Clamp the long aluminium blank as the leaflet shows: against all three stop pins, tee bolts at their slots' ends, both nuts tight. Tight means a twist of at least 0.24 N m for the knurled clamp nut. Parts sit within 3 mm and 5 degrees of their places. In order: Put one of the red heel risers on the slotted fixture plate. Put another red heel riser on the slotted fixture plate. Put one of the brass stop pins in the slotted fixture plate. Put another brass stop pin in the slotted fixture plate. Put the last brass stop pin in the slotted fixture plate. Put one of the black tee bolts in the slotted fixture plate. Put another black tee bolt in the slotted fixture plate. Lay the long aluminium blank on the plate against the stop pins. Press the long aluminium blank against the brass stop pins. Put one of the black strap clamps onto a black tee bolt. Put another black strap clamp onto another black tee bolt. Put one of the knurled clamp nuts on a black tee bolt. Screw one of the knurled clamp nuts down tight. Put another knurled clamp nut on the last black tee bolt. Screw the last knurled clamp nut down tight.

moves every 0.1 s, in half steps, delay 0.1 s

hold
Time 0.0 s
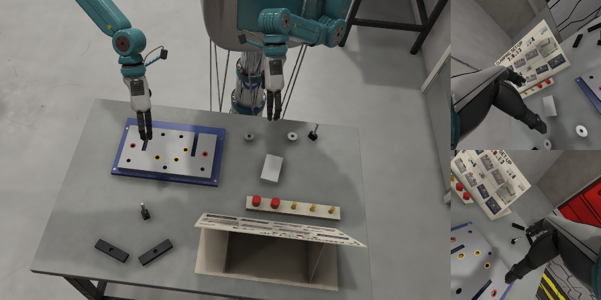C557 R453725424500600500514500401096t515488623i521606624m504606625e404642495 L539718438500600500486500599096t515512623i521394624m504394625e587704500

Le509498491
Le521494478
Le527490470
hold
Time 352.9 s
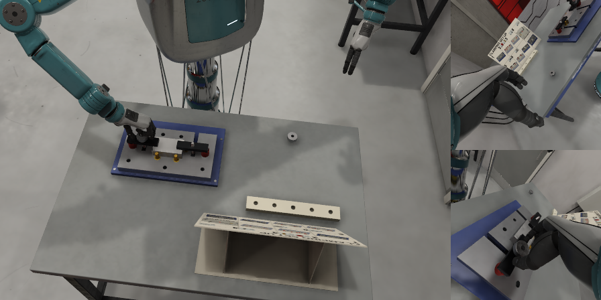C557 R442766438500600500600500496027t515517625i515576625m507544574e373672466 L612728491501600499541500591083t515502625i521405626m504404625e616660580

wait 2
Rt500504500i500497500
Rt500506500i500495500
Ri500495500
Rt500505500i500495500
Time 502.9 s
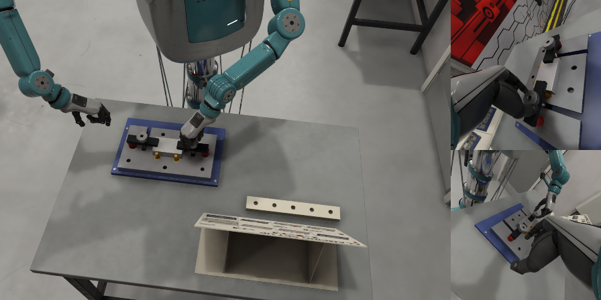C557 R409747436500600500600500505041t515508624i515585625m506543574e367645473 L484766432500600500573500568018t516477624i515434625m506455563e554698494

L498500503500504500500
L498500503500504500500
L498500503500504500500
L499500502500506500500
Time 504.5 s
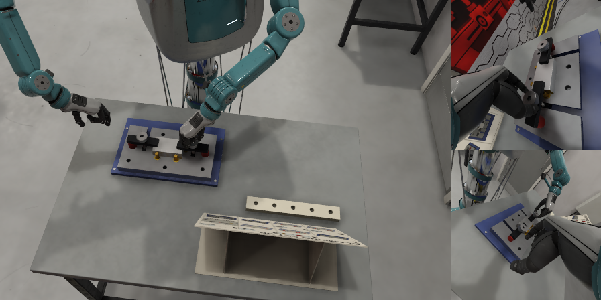C557 R409747436500600500600500505041t515508624i515585625m506543574e367645473 L483766433500600500580500560018t517477624i516434625m506455563e553696493

L499500502500504500500t495478493i503524491
L500500500500504500500
L502500501500504500500
L500498500500506500500
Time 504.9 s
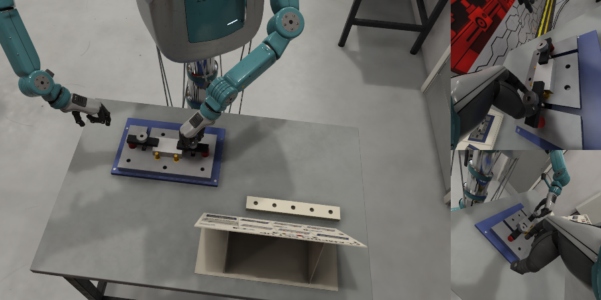C557 R409747436500600500600500505041t515508624i515585625m506543574e367645473 L483766433500600500581500559018t516477624i515434625m506455563e553696493

L500498500500508500500
L500498500500508500500
L500498500500508500500
L500498500500508500500
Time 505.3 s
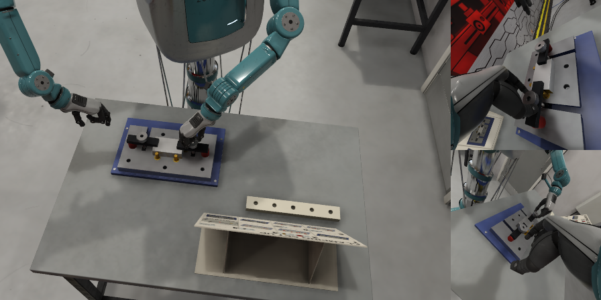C557 R409747436500600500600500505041t515508624i515585625m506543574e367645473 L483766433500600500583500555018t517477624i515434625m506455563e552696493

hold
L500500500500504500500
L500500500500504500500
L499498502500504500500
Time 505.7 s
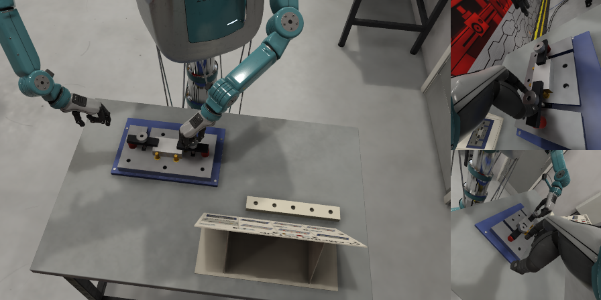C557 R409747436500600500600500505041t515508624i515585625m506543574e367645473 L483766433500600500585500553018t517477624i515434625m506455563e552696493

L499498502500506500500
Lt494478494
L500500500
L500500500500504500500
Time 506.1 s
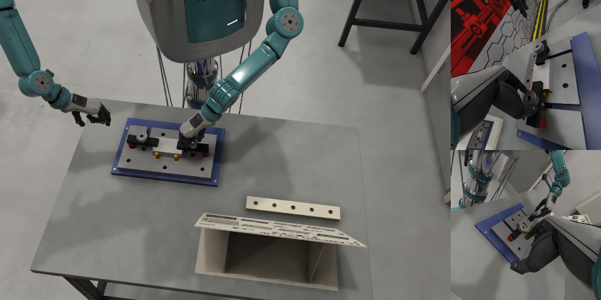C557 R409747436500600500600500505041t515508624i515585625m506543574e367645473 L483766433500600500586500552018t517478624i515434625m506455563e552696493

hold
L500500500500506500500
hold
hold
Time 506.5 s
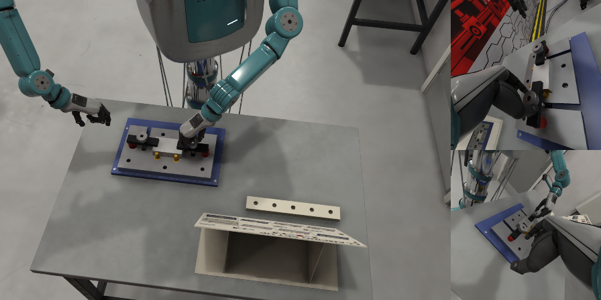C557 R409747436500600500600500505041t515508624i515585625m506543574e367645473 L483766433500600500587501550018t517478624i515434625m506455563e552696493

L500500500501504498500
Lt493478493i505524491
L500500500500506500500
hold
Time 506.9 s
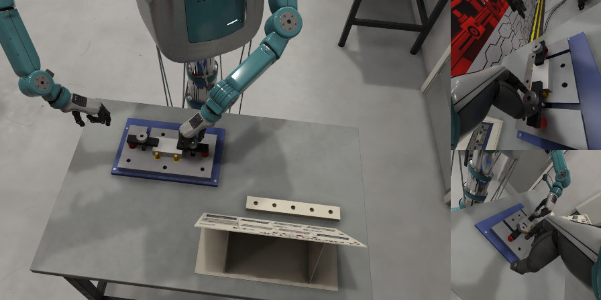C557 R409747436500600500600500505041t515508624i515585625m506543574e367645473 L483766433500600500587500549018t517478624i517434625m506455563e551696493

Li502523492
L500500500500500500500
hold
hold
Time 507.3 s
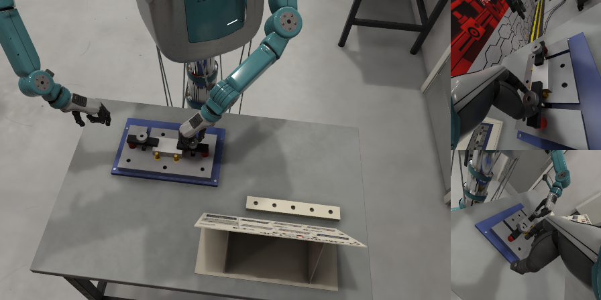C557 R409747436500600500600500505041t515508624i515585625m506543574e367645473 L483766433500600500587500549018t515478624i515434625m506455563e551696493

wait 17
L501500498500504500500
L501500498500506500500
L501500498500508500500
L502500497500510500500
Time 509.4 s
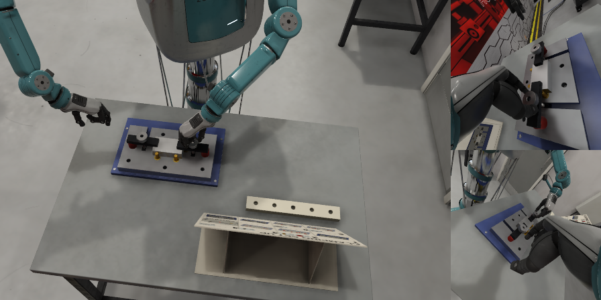C557 R409747436500600500600500505041t515508624i515585625m506543574e367645473 L483766433500600500589500546018t515478624i515434625m506455563e551696493

L502500497500510500500t493477493i504524491
L501500498500508500500
L501500498500508500500
L501500498498510499500
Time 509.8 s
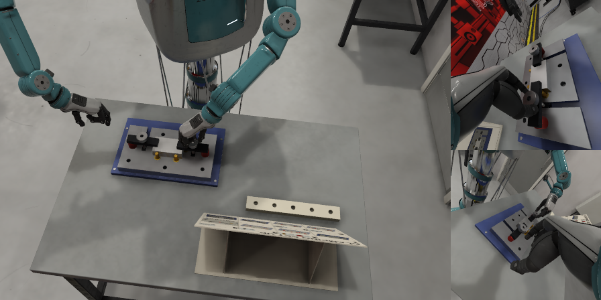C557 R409747436500600500600500505041t515508624i515585625m506543574e367645473 L483766432500600500591500542017t510477623i515434625m506455563e549696492

L500500500500510500500t499479494
L502500501500510500500
L502500501500508500500t502480495i504523492
L500498500501508498500
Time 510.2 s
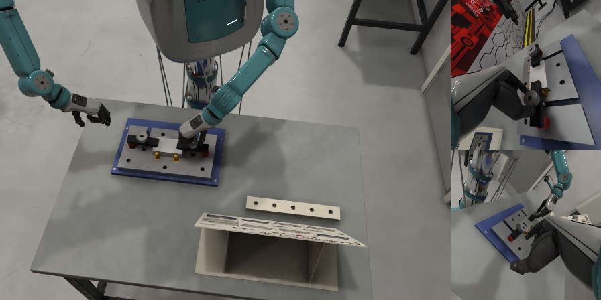C557 R409747436500600500600500505041t515508624i515585625m506543574e367645473 L483766432500600499593501536016t510476623i515435625m506455563e548695492

L500498500501508498500
L499498502500508500500
L500500503500508500500t501479495
L500500503500508500500
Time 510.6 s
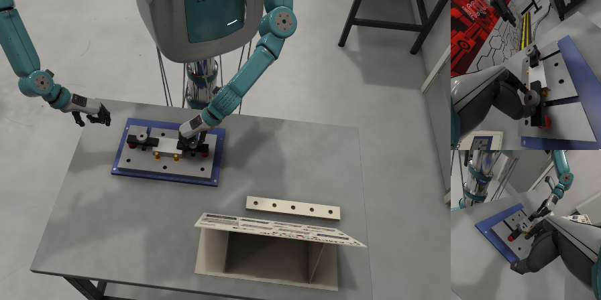C557 R409747436500600500600500505041t515508624i515585625m506543574e367645473 L483766432500600500595500532017t511477624i515435625m506455563e546695492

L500500503500510500500
L500500503500510500500
L500500503500508500500
L499500504500508500500
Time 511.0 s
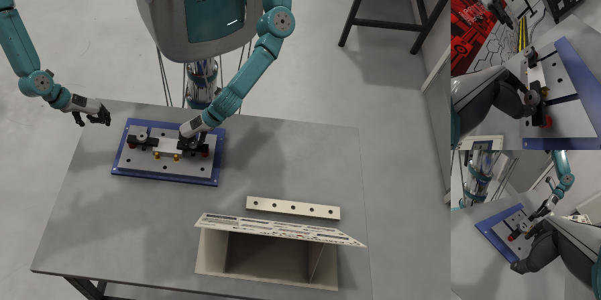C557 R409747436500600500600500505041t515508624i515585625m506543574e367645473 L484766432500600499596500527016t513476624i515434625m506455563e545695491

L499500504500508500500t500479494i504523492
L499500504501510498500
L499500504501510498500
L499500504502508501500
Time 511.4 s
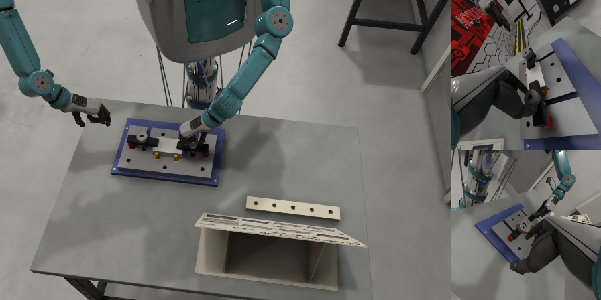C557 R409747436500600500600500505041t515508624i515585625m506543574e367645473 L484766432500600499598500521017t514476624i515434625m506455563e543694491

L499500504502506501500
hold
hold
hold
hold
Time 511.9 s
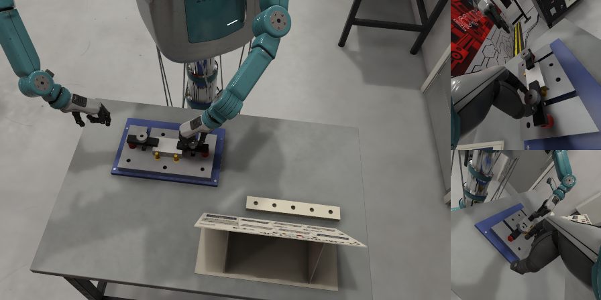C557 R409747436500600500600500505041t515508624i515585625m506543574e367645473 L484766432500600500598500520017t514476624i515434625m506455563e542694491

hold
hold
hold
hold
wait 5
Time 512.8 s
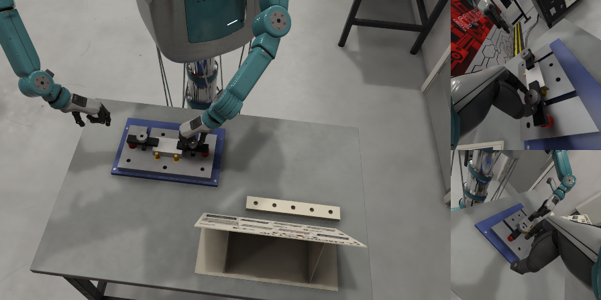C557 R409747436500600500600500505041t515508624i515585625m506543574e367645473 L484766432500600500598500519017t514476624i515434625m506455563e542694491

hold
hold
Lt500479494i504523492
hold
L500500500500500500500
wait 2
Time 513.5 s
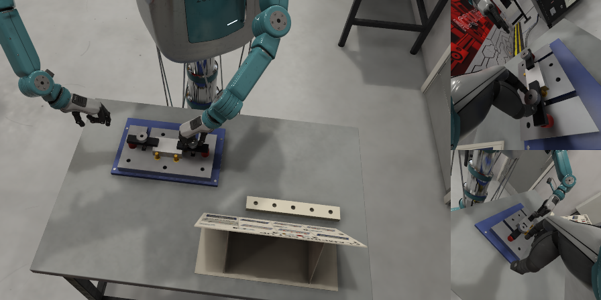C557 R409747436500600500600500505041t515508624i515585625m506543574e367645473 L484766432500600500598500520016t514476624i515434625m506455563e541693491

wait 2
Lt500489498i502512497
Lt500499500i500500501
Lt500501500i500499500
Lt500501500i500499500
Lt500502499i500499499
Lt500502500i500498500
Lt500508500i500489499m500502503
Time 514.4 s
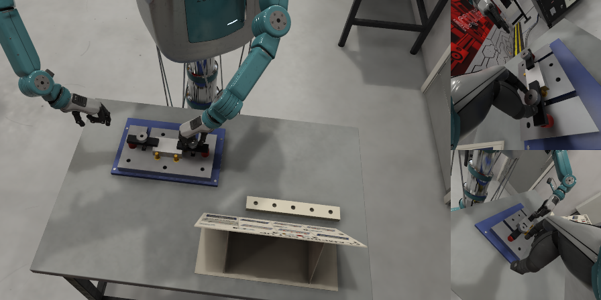C557 R409747436500600500600500505041t515508624i515585625m506543574e367645473 L484766432500600500598500519021t514479624i515431625m506455563e541693491

Lt501512501i501485500m500502507
Lt501508500i501489500m500501508
Lm500500506
Li500499500m500499504
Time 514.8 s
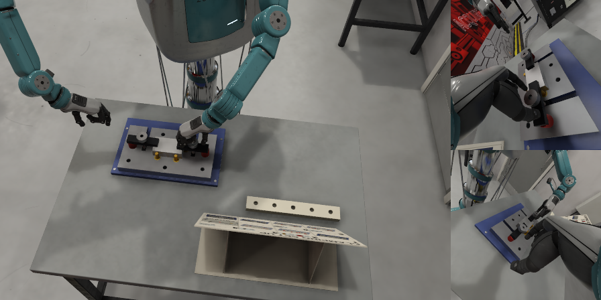C557 R409747436500600500600500505041t515508624i515585625m506543574e367645473 L484766432500600500598500519037t515489624i515418625m506457570e541693491

Lm500499503
L499494502t500501500i500499500
L500482503
L503468502t500502500i500498500
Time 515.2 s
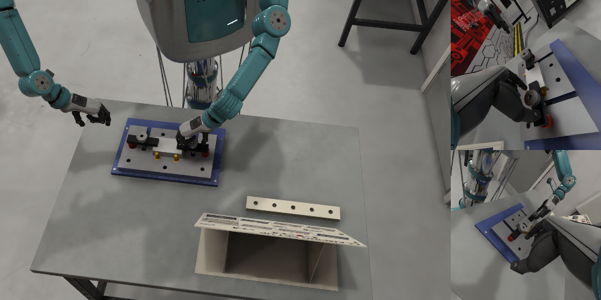C557 R409747436500600500600500505041t515508624i515585625m506543574e367645473 L483764432500600500598500519038t515490624i515417625m506456574e543693491

L505456503
L521456505500496500500t500502500i500498500
L545468513500488500500
L566478518502482501500
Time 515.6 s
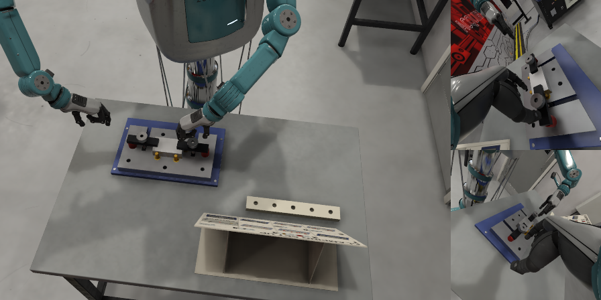C557 R409747436500600500600500505041t515508624i515585625m506543574e367645473 L486757433500600499598500522041t515491624i515415625m506456574e555692491

L577484523502478501500
L580488523500478500500e592494529
L580490523500478500500
L580490523503478500500
